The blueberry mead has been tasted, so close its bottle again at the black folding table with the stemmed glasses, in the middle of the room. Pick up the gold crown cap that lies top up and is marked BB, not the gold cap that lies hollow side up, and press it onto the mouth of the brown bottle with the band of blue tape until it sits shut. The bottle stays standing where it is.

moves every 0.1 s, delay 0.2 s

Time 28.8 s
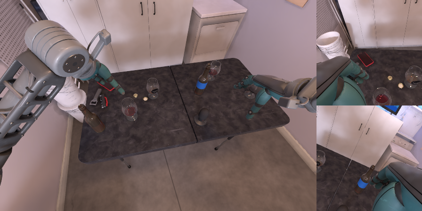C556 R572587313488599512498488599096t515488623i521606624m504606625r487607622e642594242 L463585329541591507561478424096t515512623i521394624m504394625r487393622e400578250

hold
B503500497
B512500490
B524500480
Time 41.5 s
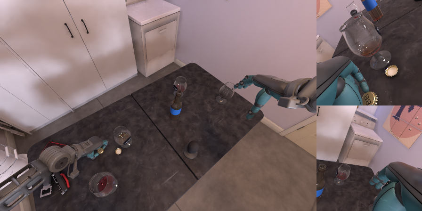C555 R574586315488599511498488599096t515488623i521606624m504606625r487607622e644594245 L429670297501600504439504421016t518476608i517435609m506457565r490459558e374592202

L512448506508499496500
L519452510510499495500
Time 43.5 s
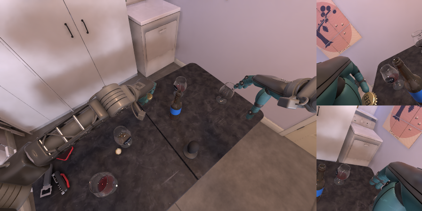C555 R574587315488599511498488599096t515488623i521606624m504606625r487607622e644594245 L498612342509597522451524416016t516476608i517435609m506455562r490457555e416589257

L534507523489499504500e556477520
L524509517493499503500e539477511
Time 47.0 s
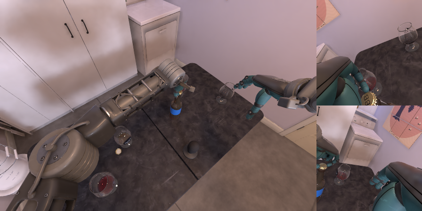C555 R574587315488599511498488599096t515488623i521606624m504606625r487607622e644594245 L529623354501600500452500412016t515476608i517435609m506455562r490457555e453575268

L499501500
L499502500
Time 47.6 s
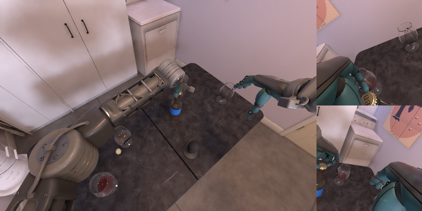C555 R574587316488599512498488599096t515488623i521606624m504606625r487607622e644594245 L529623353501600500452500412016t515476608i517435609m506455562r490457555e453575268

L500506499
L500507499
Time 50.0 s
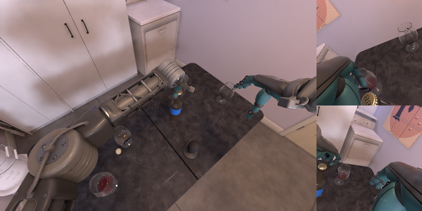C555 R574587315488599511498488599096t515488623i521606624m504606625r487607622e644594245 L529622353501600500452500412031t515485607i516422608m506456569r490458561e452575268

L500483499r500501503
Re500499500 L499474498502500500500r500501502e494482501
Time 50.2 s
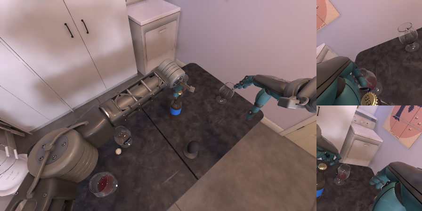C555 R574587315488599511498488599096t515488623i521606624m504606625r487607622e644594245 L529621353501600500452500412030t516484607i516422607m506456573r490459564e452574268

L497467495506500498500m500500501e480476500
L495466490511500496500e464479497
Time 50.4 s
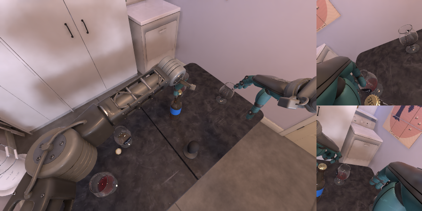C555 R574587315488599511498488599096t515488623i521606624m504606625r487607622e644594245 L529618353501600500452500412030t516484607i516422607m506457574r490459565e452574268

L493470486514500493500e457492496
L493476484516500492500e457501494
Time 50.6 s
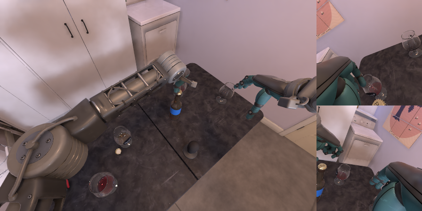C555 R570587314488599512499488599096t515488623i521606624m504606625r487607622e639594242 L525612351503600506451506413030t516484607i516422607m506457574r490460566e444569267

L493482484516500492500
L493484484516501493500
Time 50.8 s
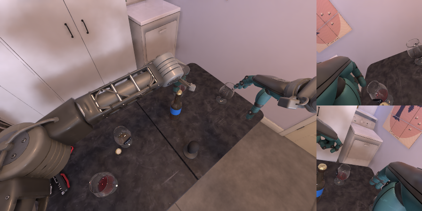C555 R574587315488599512498488599096t515488623i521606624m504606625r487607622e644594245 L527604349509598520454522414030t516484607i516422607m506457574r490460566e436567267

L492483484516501492500
L493484485516500492500
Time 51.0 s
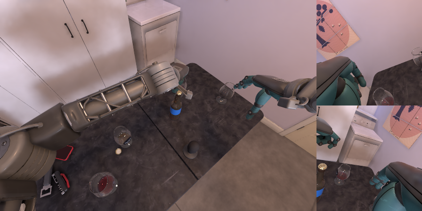C555 R574587315488599511498488599096t515488623i521606624m504606625r487607622e644594245 L526600346514594531455534417030t516484607i516422607m506457574r490460566e428568265

L494486485515500493500
L496487488513500494500
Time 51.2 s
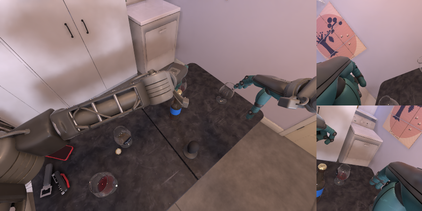C555 R574587315488599511498488599096t515488623i521606624m504606625r487607622e644594245 L524596343519589541457546422030t516484607i516422607m506457574r490460566e422570263

L496491491510500495500
L497494494507500496500
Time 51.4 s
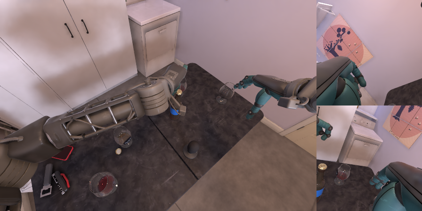C555 R574587315488599511498488599096t515488623i521606624m504606625r487607622e644594245 L524594341522585548459553426030t516484607i516422607m506457574r490460566e420572262

L498496496504500498500
hold
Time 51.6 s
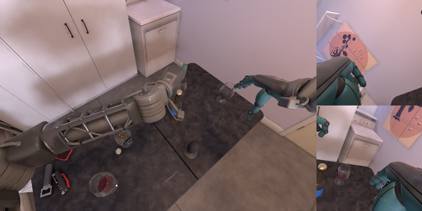C555 R574587315488599511498488599096t515488623i521606624m504606625r487607622e644594245 L523592340526580554461560430030t516484607i516422607m506457574r490460566e416576260

hold
hold
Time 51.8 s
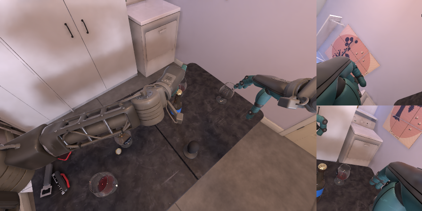C555 R574587315488599511498488599096t515488623i521606624m504606625r487607622e644594245 L523591339526579555461561431030t516484607i516422607m506457574r490460566e416576260

hold
hold
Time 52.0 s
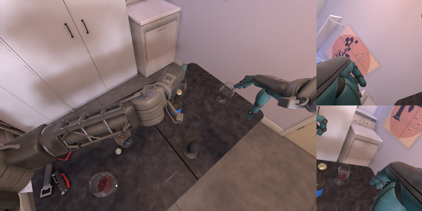C555 R574587315488599511498488599096t515488623i521606624m504606625r487607622e644594245 L522591339526579555461561431030t516484607i516422607m506457574r490460566e416576260

hold
hold
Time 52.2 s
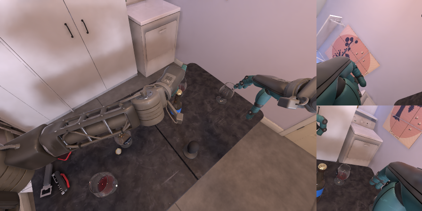C555 R574587315488599511498488599096t515488623i521606624m504606625r487607622e644594245 L523591339526579555461561431030t516484607i516422607m506457574r490460566e416576260

hold
hold
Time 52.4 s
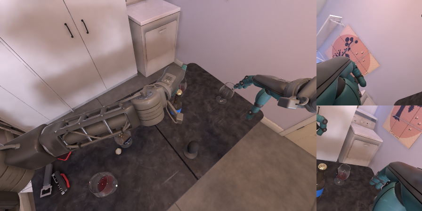C555 R574587315488599511498488599096t515488623i521606624m504606625r487607622e644594245 L523591339526579555461561431030t516484607i516422607m506457574r490460566e416576260

hold
hold
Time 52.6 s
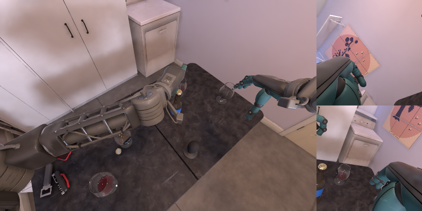C555 R574587315488599511498488599096t515488623i521606624m504606625r487607622e644594245 L523591339526579555461561431030t516484607i516422607m506457574r490460566e416576260

done
